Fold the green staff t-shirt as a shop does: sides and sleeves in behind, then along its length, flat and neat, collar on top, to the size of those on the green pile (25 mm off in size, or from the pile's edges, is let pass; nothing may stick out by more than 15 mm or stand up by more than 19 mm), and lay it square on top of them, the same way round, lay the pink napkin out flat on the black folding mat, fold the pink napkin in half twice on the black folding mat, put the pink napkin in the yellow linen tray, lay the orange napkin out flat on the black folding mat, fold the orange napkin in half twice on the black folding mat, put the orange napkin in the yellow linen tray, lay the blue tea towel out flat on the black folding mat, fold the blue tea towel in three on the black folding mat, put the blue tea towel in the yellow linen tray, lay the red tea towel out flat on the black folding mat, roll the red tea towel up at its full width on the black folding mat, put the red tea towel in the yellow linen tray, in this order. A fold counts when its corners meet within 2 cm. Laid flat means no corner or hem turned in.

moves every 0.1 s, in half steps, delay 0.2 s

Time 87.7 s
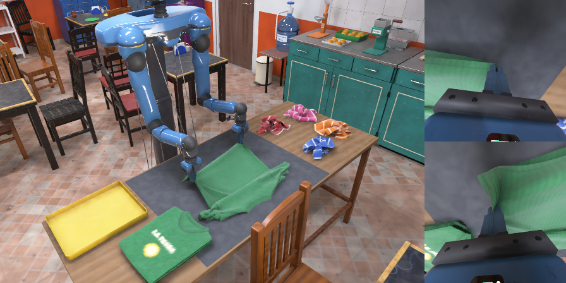C534 R464771569500600500576500565003e413723628 L532775660500600500576500565003e479727716

R449492561 L449494565
R449494561 L449496563
R451496561 L451496561
R455498559 L453496559
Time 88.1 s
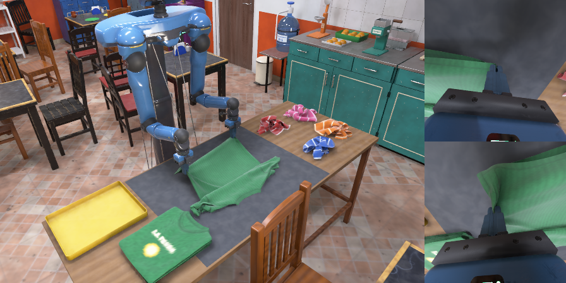C534 R453768583501600500576500565003e403726640 L522773674500600500576500565003e467726728

R459498555 L457496555
R465496549 L463496547
R471496540 L471498540
R480498528 L480500528
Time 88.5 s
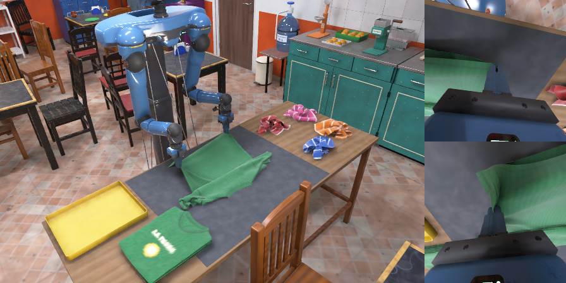C534 R444768596500600500576500565003e392727652 L512772687500600500576500565003e454721739

R486500516 L488500518
R494502506 L494500508
R498502502 L498500502
hold
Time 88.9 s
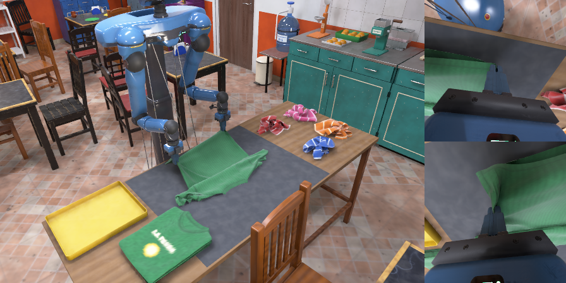C534 R440767601500600500576500565003e386726658 L508772692500600500576500565003e447718744

hold
hold
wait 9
R498508512 L500508512
R496518524 L498520524
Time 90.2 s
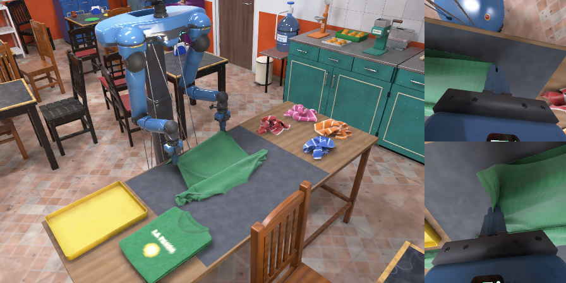C534 R440767601500600500576500565003e386726658 L508772692500600500576500565003e447717744

R494526530 L496526526
R494530528 L496524522
R496520516 L498514512
hold
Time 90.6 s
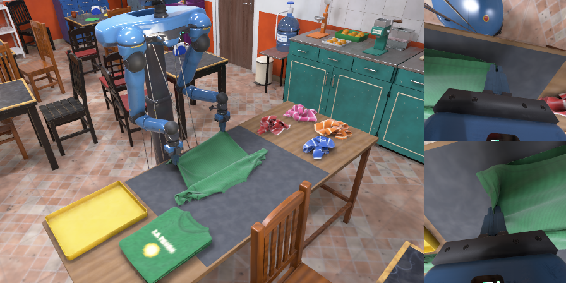C534 R439772606500600500576500565003e383725660 L507777697500600500576500565003e443716743

L502500500
hold
hold
R500498500
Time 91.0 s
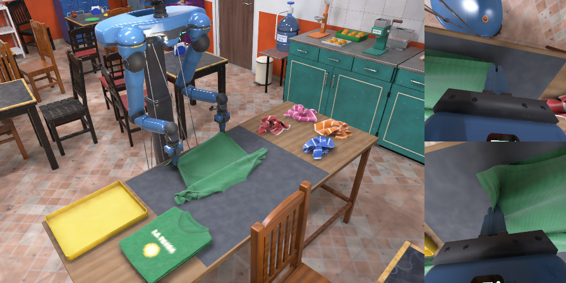C534 R439774608500600500576500565003e381725662 L507778698500600500576500565003e441715743

hold
R502498500
hold
hold
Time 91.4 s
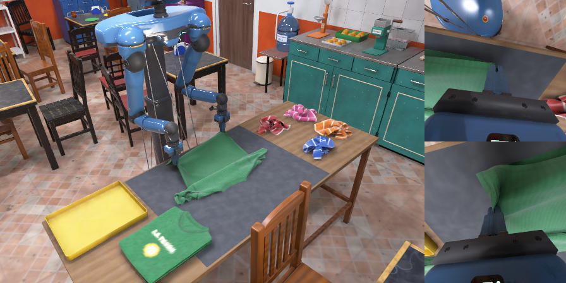C534 R439774608500600500576500565003e381725662 L507778698500600500576500565003e441715743

hold
hold
R500500500500500500515 L500500500500500500515
R500500500500500500510 L500500500500500500511
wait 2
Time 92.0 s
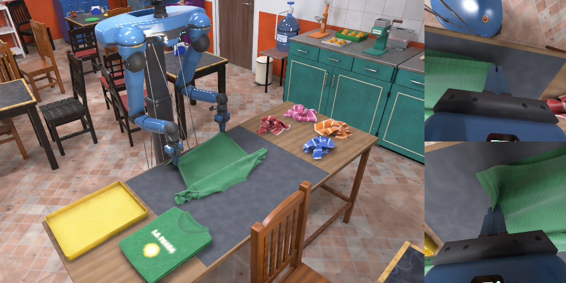C534 R439774608500600500576500565003e381725661 L507778697500600500576500565003e441715743

hold
hold
R500500502500500500514 L500500500500500500513
hold
hold
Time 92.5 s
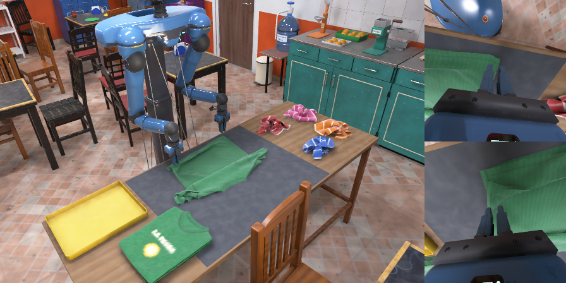C534 R439774607500600500576500565013e381725661 L507778698500600500576500565014e441715743

hold
hold
hold
R500498500500500500513 L500498500500500500513
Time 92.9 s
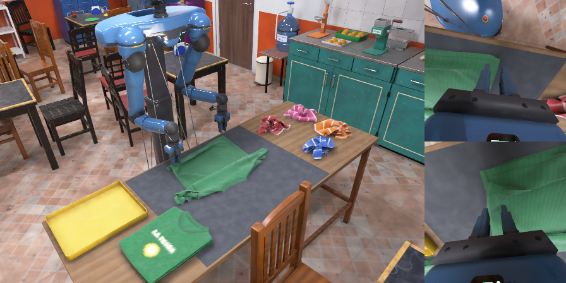C534 R439774608500600500576500565027e381725661 L507778697500600500576500565027e441716743

hold
hold
hold
R500490498 L500490500
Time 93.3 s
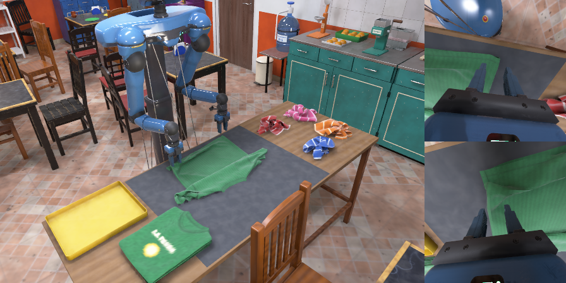C534 R439773608500600500576500565040e381725661 L507778697500600500576500565040e441716743

R502468496 L500470498
R504450494 L502454496
R506444494 L508448494
R508450492498500500500 L512454488
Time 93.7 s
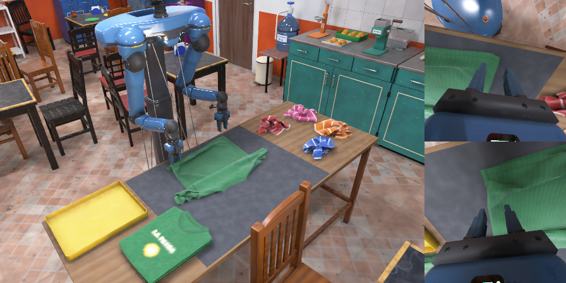C534 R439769607500600500576500565040e381725661 L507773697500600500576500565040e441716743

R514466486 L512466482498500498500
R520478482498500498500 L516476472
R528482478496500496500 L521480458498500498500
R524488482 L523480446496500498500
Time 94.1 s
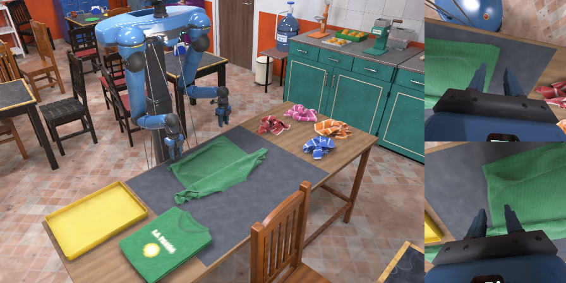C534 R442759605501600499576500565040e385726657 L510764694501600499576500565040e445717742

L527482438496500498500
R502500498 L521486448
L508494476
L500498496
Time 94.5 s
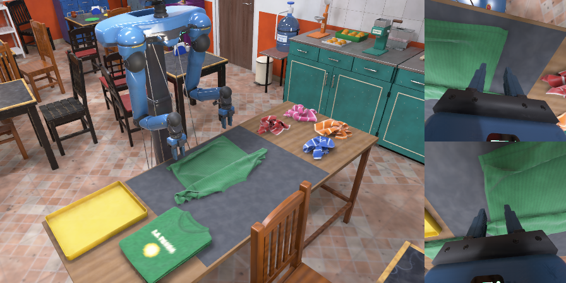C534 R446757602502600498576500565040e389727654 L515760682503600497576500565040e456722738

hold
hold
hold
hold
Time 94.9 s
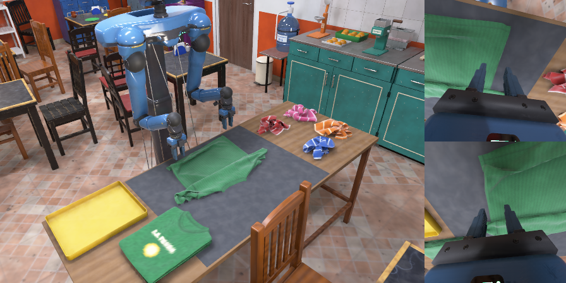C534 R445757602502600497576500565040e389727654 L515760680503600497576500565040e459723736

hold
R500500500
hold
R500500500
hold
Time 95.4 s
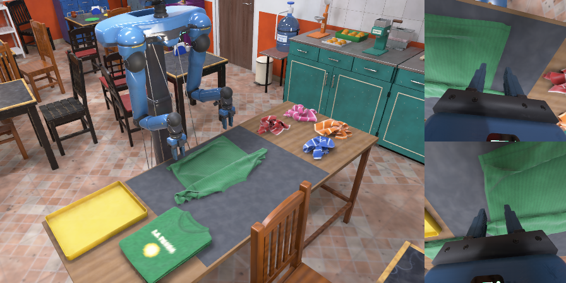C534 R446757602502600498576500565040e389727654 L515760680503600497576500565040e459723736

R500500498498498500500 L502500498500502498500
R504498496494488498500 L504498494498510496500
R510496492492478498500 L506494486496520492500
R516490486490474496500 L510488476494526490500
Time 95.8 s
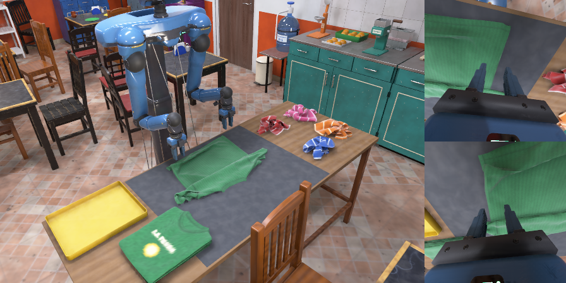C534 R446758601502600497576500565040e389727654 L516760680503600497577500564040e459723736

R522486482490474496500 L515484466494526490500
R528484478490474496500 L519480456494526490500
R534484473488474496500 L521478450496526490500
R538480471488474496500 L523476446496526490500
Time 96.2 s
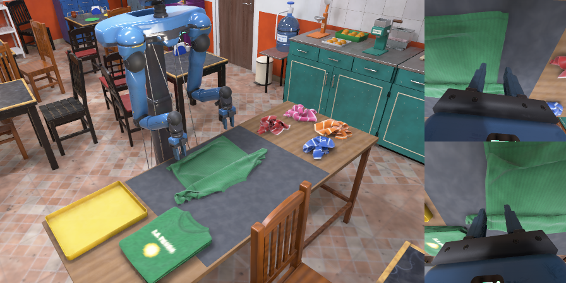C534 R449756599506599491563503578040e390727653 L518757675509599492586496550040e461724736

R540476471490474498500 L523474442494526492500
R540476471490474498500 L523474440494526492500
R540476471490474496500 L521474440496526490500
R540478471488474496500 L519474442496526490500
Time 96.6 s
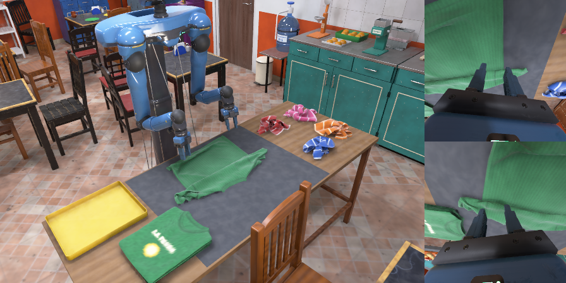C534 R457751592511598484546509588040e395727648 L522752663514598486594491532040e469726729

R540478471488474496500 L517474442494526490500
R538478475492472500500 L517476442498528492500
R538478477496470504496 L517478440504530494496
R542478475496470506500 L517476432506530496500
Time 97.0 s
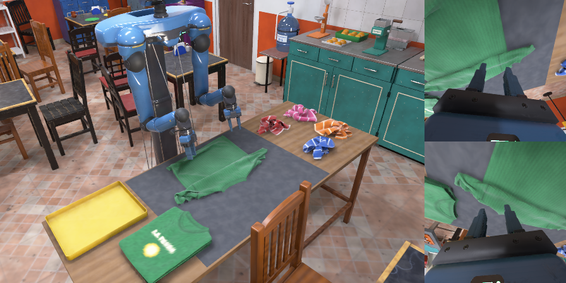C534 R466746586517596479528516595040e401727643 L527746650518596480598484513040e476727720

R546476471496472506500 L519472424506530496500
R548474471496472508500 L517470418504530494506
R550472471494470508500 L515472414504530494500
R550470473494470506500 L515472414506528494500
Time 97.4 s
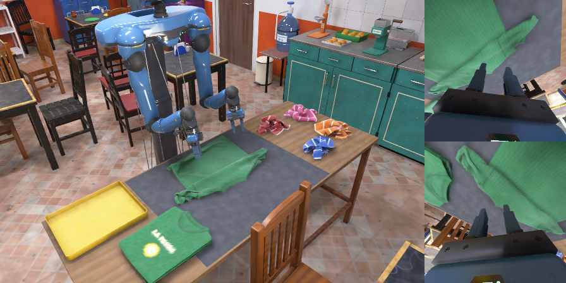C534 R476741580518596480505520598036e411725635 L530741635517596480598481489040e485726706

R550468473496470506500 L515470414506528494500
R550470473496470506500 L513470418504530494500
R548472475496470506500 L511472424504530494500
R544474479496470506500 L509474428506530494500
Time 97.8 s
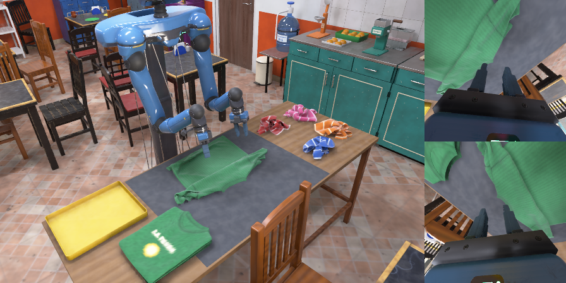C534 R487735573517597480481523595036e423720627 L534735616517597480592477467036e493721688

R540476481496470506500 L509476434506530496500
R534478485494470506500 L507478444504530496500
R526482486494470506500 L507482454504530494500
R518488490496470506500 L505486468504530494500
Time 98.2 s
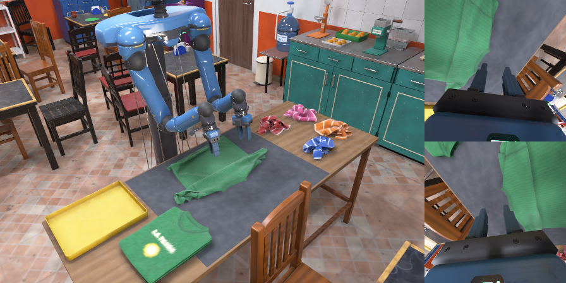C534 R497729568517597482458524588036e433714620 L536729600516597481580476445036e498713673

R510492494496474506500 L502490482504528494500
R504494498496484502500 L500496492502516496500
L500498498
R500500500500500500500 L500498502500500500500
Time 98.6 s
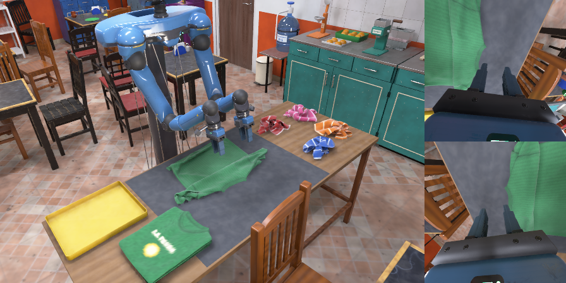C534 R502727566516597482439524575036e437711617 L537726592516597481565476428036e500708667

R500500500
L500500500
R500506500e500506500 L500506500e500506500
R498516500e500518500 L500516500e500518500
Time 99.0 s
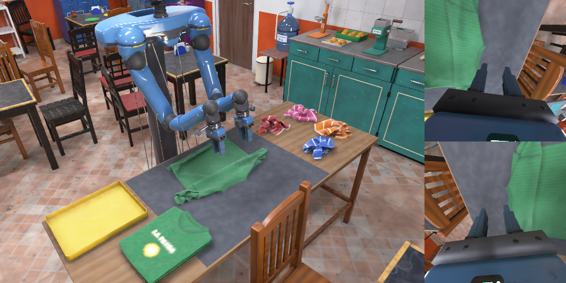C534 R502726566516597481437525574036e437711617 L537726592516597481563476426036e500708667

R498528500e500530500 L500528500e500530500
R500538500e500538500 L500536500e500538500
R500546500e498542502 L500546500e498542502
R500548500e498542502 L500550500e498544504
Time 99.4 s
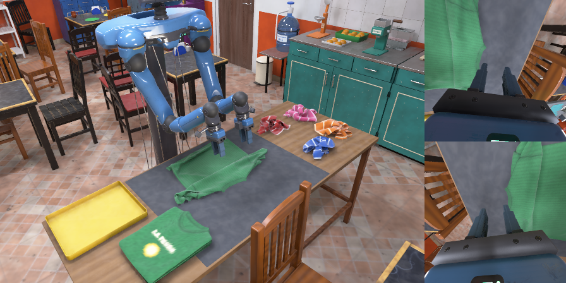C534 R502730566516597481437525574036e437715617 L537730592516597481563476426036e500712667

R500546500e498542502 L500546500e498542502
R500542500e500540500 L500540500e500540500
R500540502e500540500 L498540502e500540500
R500536502e500540500 L498538502e500540500
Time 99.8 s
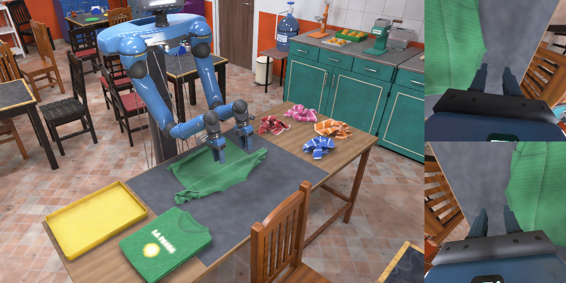C534 R502741566516597481437525574036e437724618 L537741591516597481563476426036e500721667

R500536500e500540500 L500538500e500540500
R500538500e500540498 L500540500e500540500
R500540500e500540500 L500540500e500540500
R500538500e500540498 L500536500e500540500
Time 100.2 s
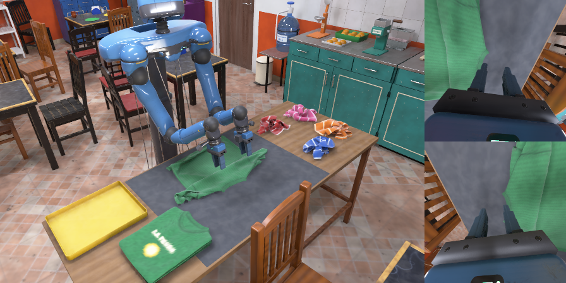C534 R502750566516597481437525574036e437733618 L537749592516597481563476426036e500730667

R500538500e500540500 L500538500e500540500
R500538500e500540500 L500538500e500540500
R498540500e500540500 L500540502e500540500
R498540500e500540500 L500540500e500540500
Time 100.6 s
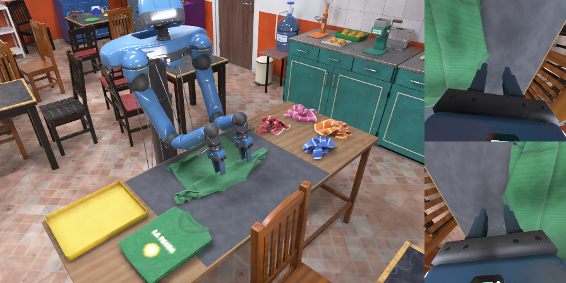C534 R502759566516597481437525574036e437742617 L537758592516597481563476426036e500739667

R500538500e500540500 L500538500e500540500
R500532502e502538498 L500532500e500538498
R500524502e504536496 L500524500e502536496
R500514500e504522496 L500514500e502522496
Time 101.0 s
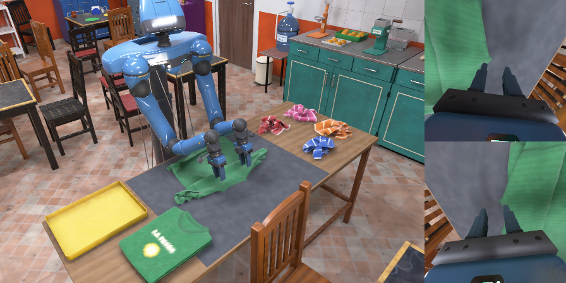C534 R502768566516597481437525574036e437751617 L537767592516597481563476426036e500748667

hold
hold
hold
hold
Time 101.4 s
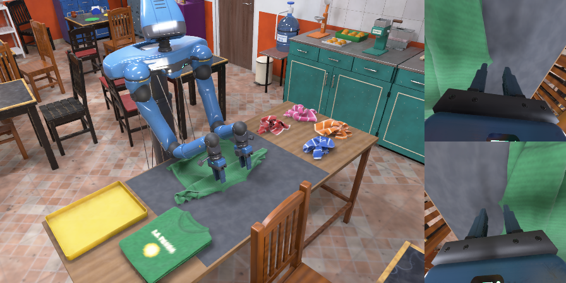C534 R502771566516597481437525574036e437756617 L537771591516597481563476426036e500753666

hold
R502514502506500504500 L498514500506500504500
R504528504512500510500 L498528498512500510500
R510542502512500512500 L500544494514502512500
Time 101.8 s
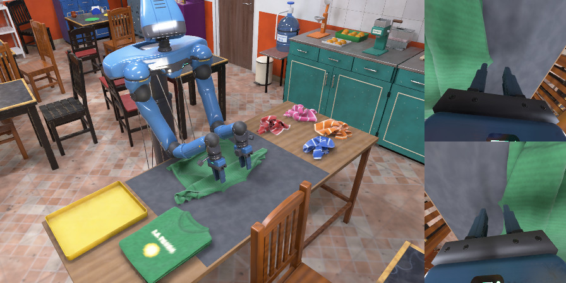C534 R502771566516597481437525574036e437756617 L537771592516597481563476426036e500753666

R514550502512500510500 L500554490514502512500
R510550504512500510500 L498552492514500512500
R504544504512500510500 L496546496512500512500
R502534504508500508500 L498534498508500508500
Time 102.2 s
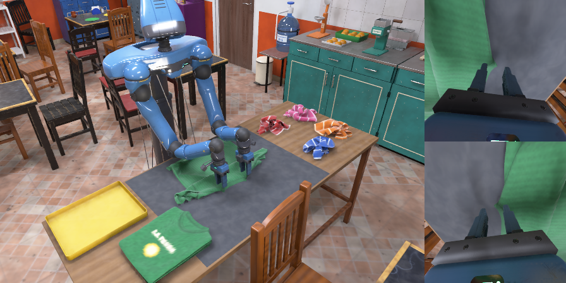C534 R504780566508599490436513575036e440754615 L537780590507599491564489424036e502750664

R500524502504500504500 L500524498
R500520502504500502500 L498520500502500502500
R498518500504500502500 L498518502
R498514500504500502500 L500512500502500502500
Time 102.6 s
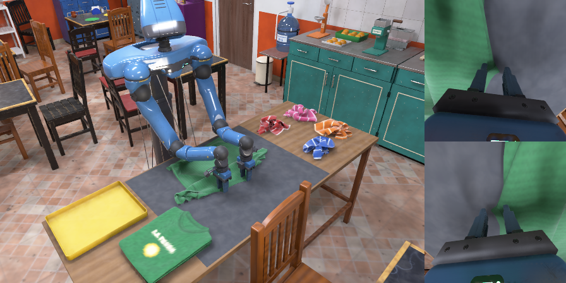C534 R505788567502600497435504576036e441752614 L537788589501600498565498424036e504748661

R498514502502500502500 L500510500
R498514500502500502500 L500510500
hold
hold
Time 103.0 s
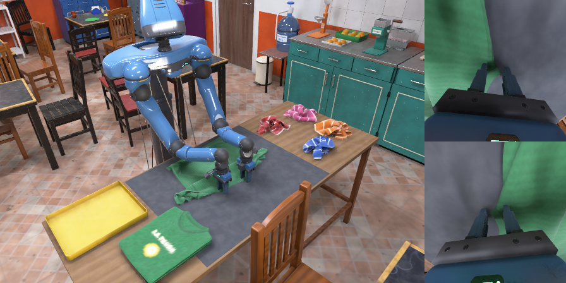C534 R504790567501600500435501576036e442751613 L537790590500600500565500424036e504747661

hold
R500512500498500500494 L500510500500500500494
hold
hold
R498514500500500500504 L500510500500500500504
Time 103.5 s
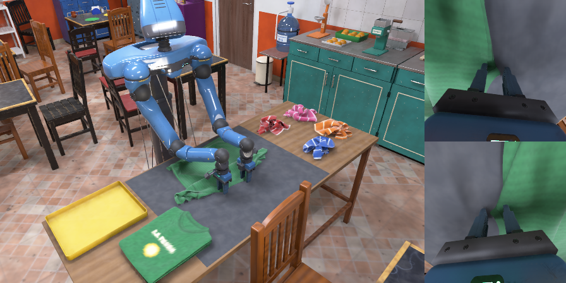C534 R504790567500600500435500576036e442751613 L537790590500600500565500424036e504747661

L500508498500500498515
R500512498
R500512498498500500494 L502510498500500500492
hold
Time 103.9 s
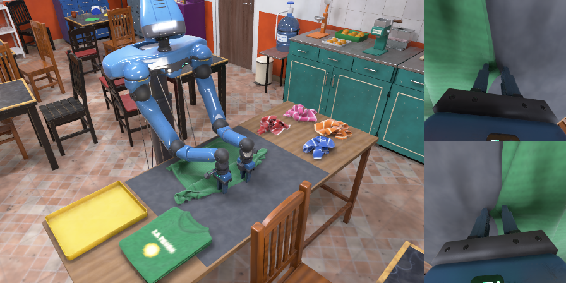C534 R504790567500600501435500576030e442751613 L536790590500600500565500424030e504747661

L500510500500500500481
R500512498500498500504
hold
R502510498498500500500
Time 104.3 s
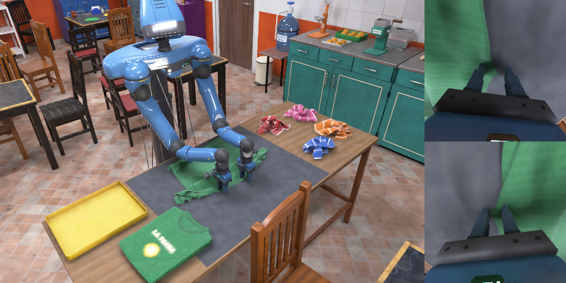C534 R504790567500600500435500576030e442751613 L537790589500600500565500424045e504747660

L502508498500500500497
hold
R500512498500500498497
R500510498500500498509 L502508498498500498509
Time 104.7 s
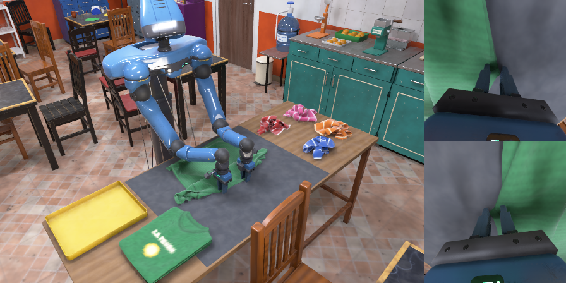C534 R504790567499600500435499576025e442751613 L536790590499600501565501424025e504747661

hold
R500512498498500500490 L500508498500500500500
hold
hold
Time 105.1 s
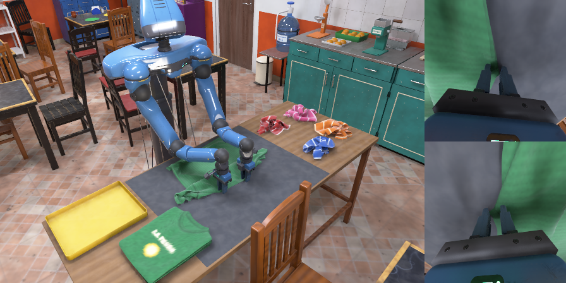C534 R504790567500600501435499576024e442751613 L536790590500600500565500424022e504747661

L500508500500500500492
hold
R502510498500500500503
hold
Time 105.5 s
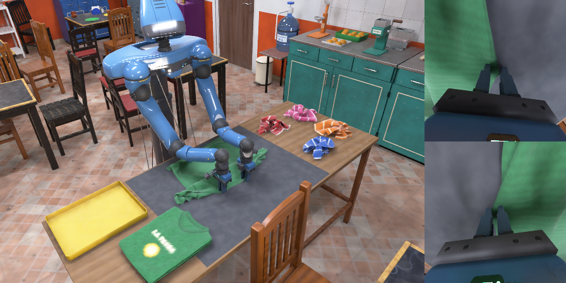C534 R504790567500600500435500576015e442751613 L536790590500600500565500424024e504747661

R502510498498500500496 L502508498500500500494
hold
hold
hold
